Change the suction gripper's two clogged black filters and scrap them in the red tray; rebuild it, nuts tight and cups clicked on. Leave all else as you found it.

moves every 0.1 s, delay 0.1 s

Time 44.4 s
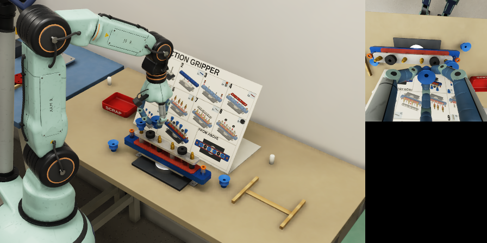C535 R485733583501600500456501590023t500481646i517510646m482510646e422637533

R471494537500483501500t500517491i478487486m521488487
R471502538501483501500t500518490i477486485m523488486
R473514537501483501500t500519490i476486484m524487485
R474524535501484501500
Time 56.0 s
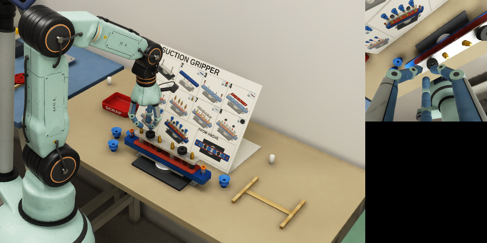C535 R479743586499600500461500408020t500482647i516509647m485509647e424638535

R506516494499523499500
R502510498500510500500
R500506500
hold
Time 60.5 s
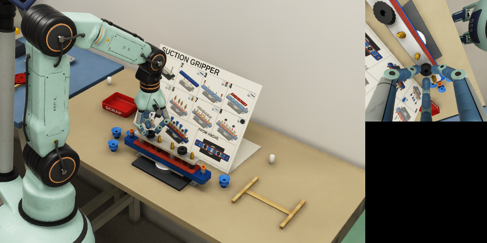C535 R481745584500600500404500529026t500479646i518510646m482510646e425638535

R500500500499560500500
R500500501499560500500
R500500500500559500500
R500500500500560500500
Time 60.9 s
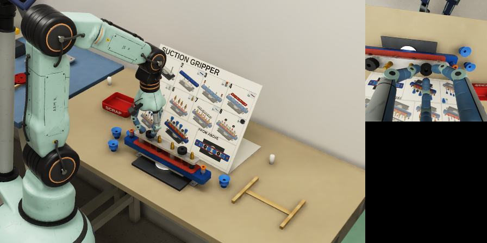C535 R481745585500600500463500593027t500478647i519510647m481511646e425638535

R500500500500559500500
R500500500499560500500
R500500500499559500500
R500500500500560500500
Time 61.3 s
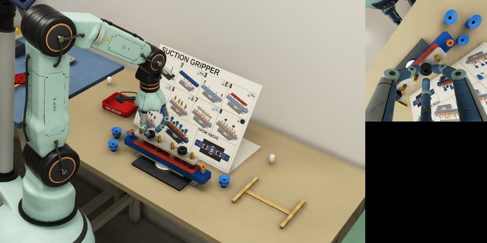C535 R481745584500600500550500587027t500478647i519510647m481511646e425638535

R500500500500560500500
R500500500500560500500t500501500i499500500m501500500
R500500500500561500500t500508497i490494495m509495496
R500500500500559500500t500503500i497499500m503499500
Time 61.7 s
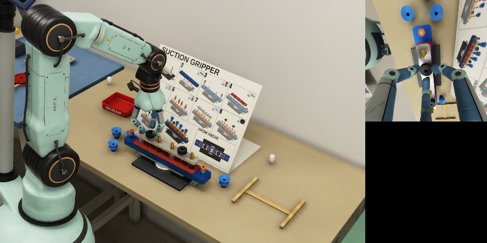C535 R481745585500600500600500504026t500479647i518510647m482510646e425638535

R500500500499560500500t500510496i487493494m512493494
R500500500499561500500t500498501i503502502m497501502
R500500500499560500500m497502502
R500500500500560499500
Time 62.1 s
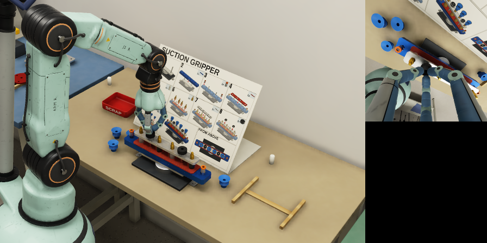C535 R481745585500600500573500432008t500486644i509506643m490506643e425638535

R500500500500559499500
R500501500500559500500t500500501
R500502500499560500500
R500503500499556500500
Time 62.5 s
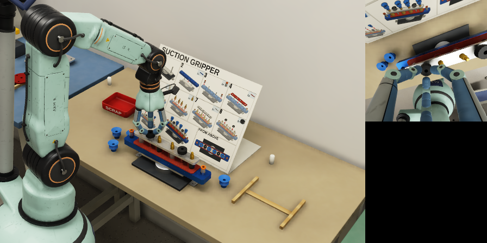C535 R481745584500600500482500402021t500481647i516509646m484509646e425638535

R500505500500535500500
R500506500500508500500
R500505500500477500500
R500504500500453500500
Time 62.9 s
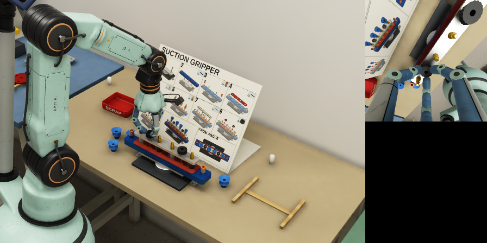C535 R481746584500600500444500417020t500482647i516509646m485510646e425638536

R500504500500442500500i500500501m499500502
R500504500501439500500
R500504500501439500500i501499501m499501502
R501504500501439500500t500500499
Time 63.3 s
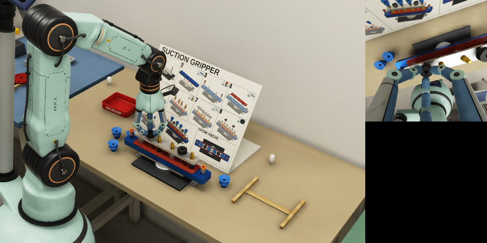C535 R481746584500600500519500402020t500481647i515510646m484508646e425638536

R500504501500439500500m499502502
R500504501500439500500m499503502
R500504500501438500500
R500504500501440501500t500501500m499504502
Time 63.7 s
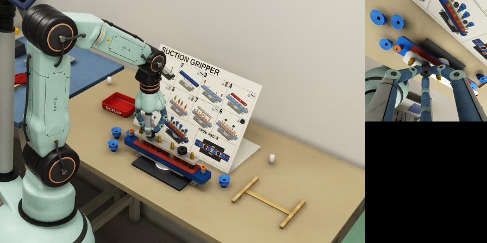C535 R481746584500600500589499454020t500481646i515510646m484507646e425638536

R500504501500439501500i502499501
R500504501500439500500m498504502
R500504500501439500500t500501500i502498501
R500503500501439501500
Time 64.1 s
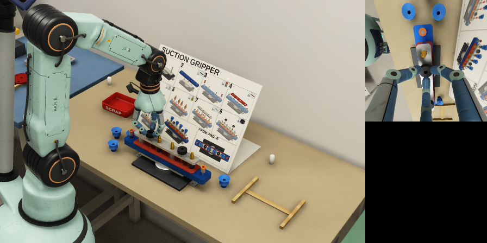C535 R481746585501600500586499551022t500481646i515510646m483511648e425638536

R500503500500439501500i503498501m500499499
R500503500500440500500m501498499
R500503500500439500500t500502500
R500503500500439500500
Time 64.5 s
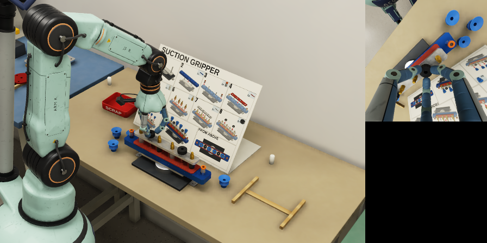C535 R481746585500600500525500597022t500481646i516510646m483511647e425638536

R500503500500439500500
R500503500501438500500m501498499
R500503500501438500500
R500503500501438500500m502498499
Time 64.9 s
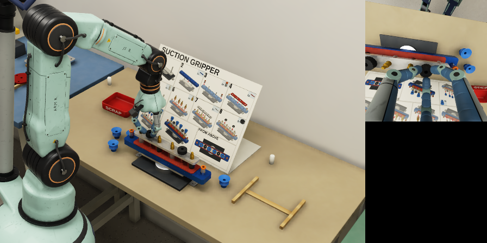C535 R481746585500600500440500580022t500481647i516510646m483510647e425638536

R500503500500438500500i503497501
R500504500500440500500
R500504500501439500500m502498499
R500503500501442500500
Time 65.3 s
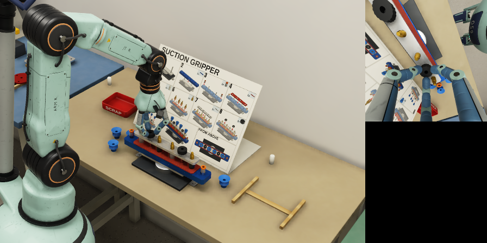C535 R481746585500600500400500504022t500482647i516510647m483510647e426638536

R501503500501463500500
R501504500500486500500
hold
Rm502497499
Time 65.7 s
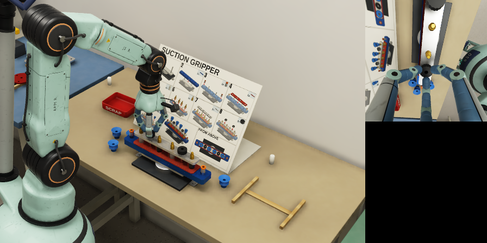C535 R481746584500600500413500451021t500482647i516510647m484510647e425638536

R500503500t500497500i506499501m499499499
R500499500m498499499
R501495500500503500500t500496500i506499501m498500499
R501495500500524500500i502501500m498501500
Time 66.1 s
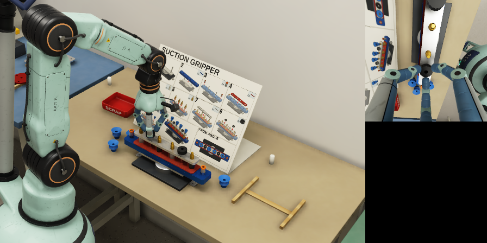C535 R481745584500600500412500452026t500479647i521509647m483509646e425638536

R500498500500546500500t500499500i498502500m499502501
R500500500500557500500i497502499
R500500500500560500500
R500500500499560500500
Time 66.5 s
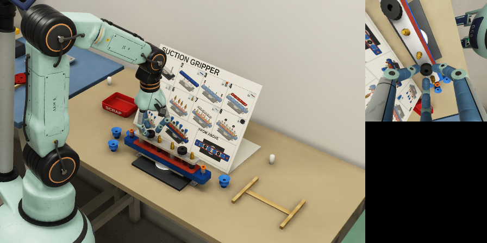C535 R481745584500600500401500517028t500478647i520511647m481511647e425638535

R500500500499560500500
R500500500500560500500
R500500500500560500500
R500500500499560500500
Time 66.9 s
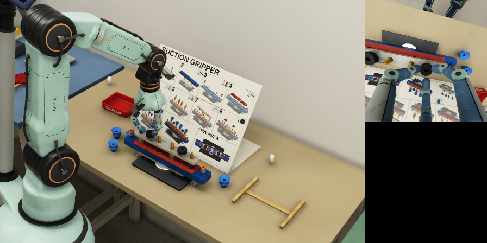C535 R481744584500600500453500588028t500478647i519511646m481511647e424638535

R500500500499560500500
R500500500500560500500
R500500500500560500500
R500500500500559500500
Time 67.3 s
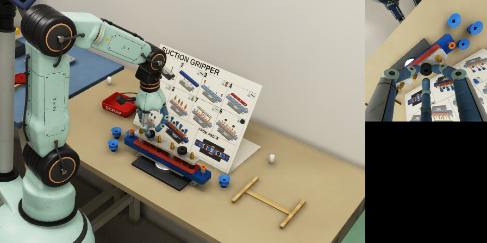C535 R481744584500600500540500592028t500478647i519511646m481511647e425638535

R500500500500559500500
R500500500499560500500
R500500500499561500500t500502500i499500500m501499500
R500501500500560500500t500508497i490494495m511494495
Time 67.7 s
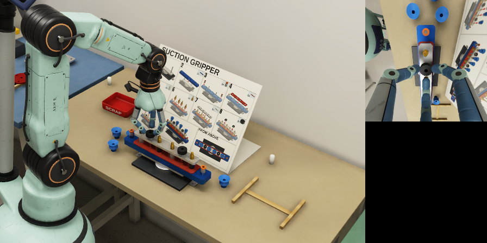C535 R481744584500600500597500526028t500478647i519511646m481511647e425638535

R500500500500559500500t500503500i497499500m503498500
R500500500500560500500t500510495i487492493m514492493
R500500500499560500500t500498501i503502502m497501502
R500500500499559500500m496502502
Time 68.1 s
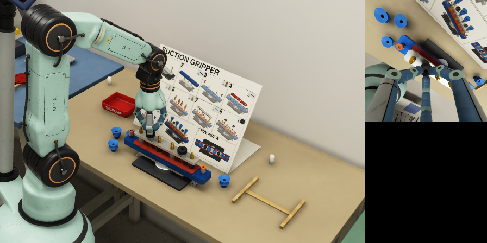C535 R481745584500600500580500440009t500486644i510506643m490506643e425638535

R500500500499559499500t500495503
R500500500500560499500
R500500500500560500500
R500501500500560500500
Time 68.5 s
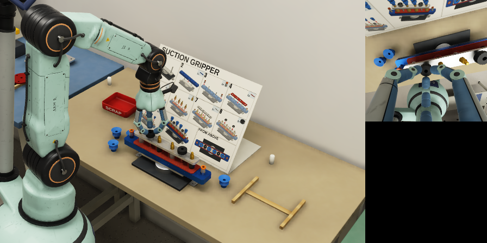C535 R481745584500600500504500400021t500481646i516509646m484509646e425638535

R500503500499556500500
R499505500499535500500
R500506500500508500500
R500505500500477500500
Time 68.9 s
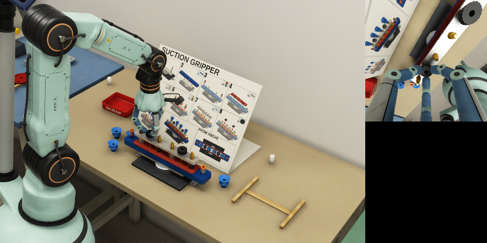C535 R481746584500600500443500418021t500481647i516509646m485509646e425638536

R500504500500452500500
R501504500501441500500t500501500i500499501
R501504500501439500500i500499500
R501504500501438500500t500505498i495496498m505499499
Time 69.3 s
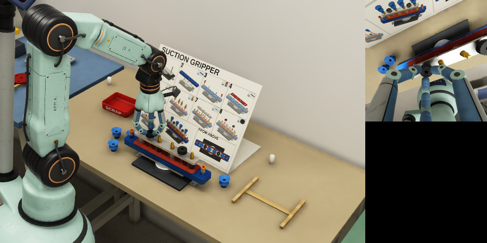C535 R480746584500600500507500400021t500481647i516510646m484508645e425638536

R501504500500439500500t500506498i494495497m506499498
R501504500501439499500
R500504501501439500500t500505498
R500504501501439500500
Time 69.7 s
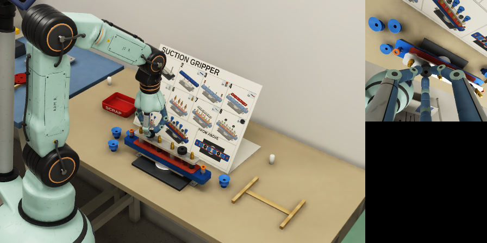C535 R481746584500600500583500444019t500482646i515509646m484507645e425638536

R501504501500438500500
R500504501500439500500
R500504501501439501500i495497498
R500504501501440501500
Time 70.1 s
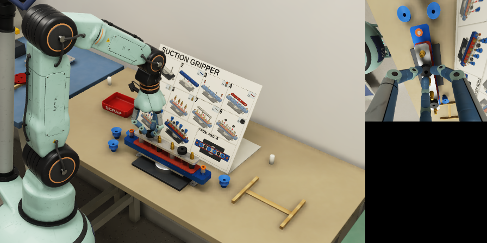C535 R481746584500600500591500541019t500483646i515509646m484507645e425638536

R500504501500439500500
R500504501500439500500
R500504500500438501500
R500504500500438501500
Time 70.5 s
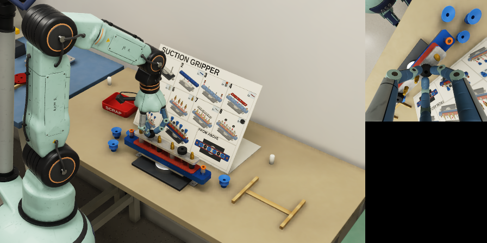C535 R481746584501600500537500593019t500483646i515510646m484507645e425638536

R500504500501438501500
R500504500501439500500m507500499
R500504500500439500500
R499504500500438500500i494496497
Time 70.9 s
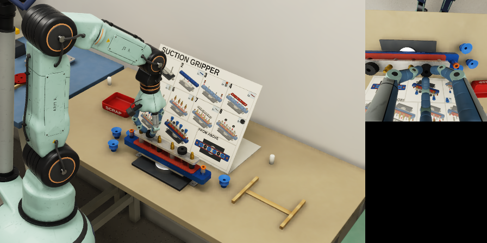C535 R481746584500600501449500586019t500483646i515510646m485508645e425638536

R499504500500439500500m505498498
R500504499500439500500t500504498i493495497m506498498
R500504499500438500500t500505498i493495497m508497497
R500504500500438500500t500505498
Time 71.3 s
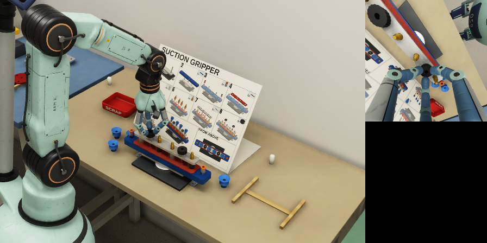C535 R481746585500600501401500514017t500484645i514510645m485507645e425638535

R500504500500442500500t500505498i492494496m509497496
R501504500500463500500
Rt500503499i493494496m508497497
Rt500502499m507498497
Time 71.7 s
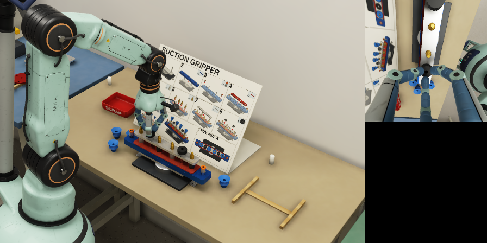C535 R480746585500600500413500451015t500486644i514510645m485507645e425638535

Ri494495497m507498498
hold
R501500500t500499500i497496498m504499499
R501496500500503500500t500495502i501499500m500502501
R501496500499524500500t500492502i505501501m496504501
R500498500499546500500t500493502i505502501m496504501
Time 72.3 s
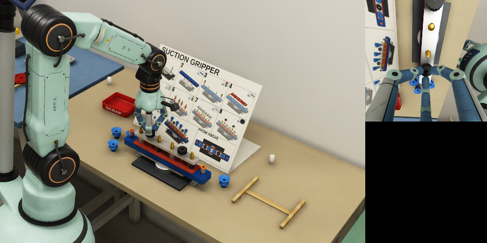C535 R481745585500600500410500457017t500484645i514509645m485508646e425638535

R500500500500557500500
R500500500500559499500
R500500500499560500500
R500500500499560500500
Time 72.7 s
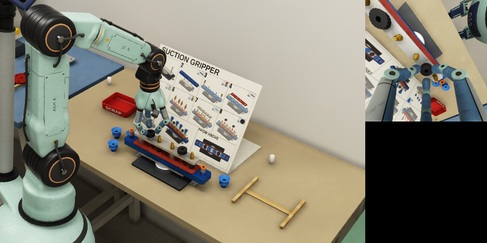C535 R481744584500600500408500539027t500478647i519511646m481511646e424638535

R500500500499559500500
R500500500500559500500
R500500500500561500500
R500500500500560500500
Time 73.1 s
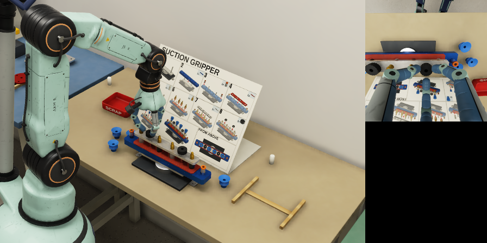C535 R481744584500600500485500599028t500478647i519511646m481511646e424638535

R500500500499559500500
R500500500499560500500
R500500500500559500500
R500500500500559500500
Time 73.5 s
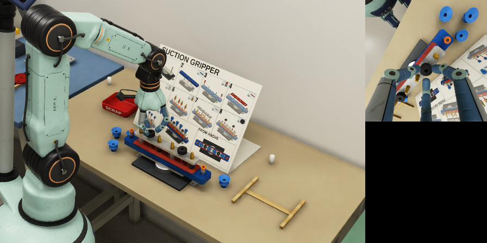C535 R481744584500600500559500581028t500478647i519511646m481511646e425638535

R500500500500560500500
R500500500500560500500t500503500i497498500m503498500
R500500500499560500500t500508497i490494496m510494496
R500500500499560500500t500503500i497498500m502498500
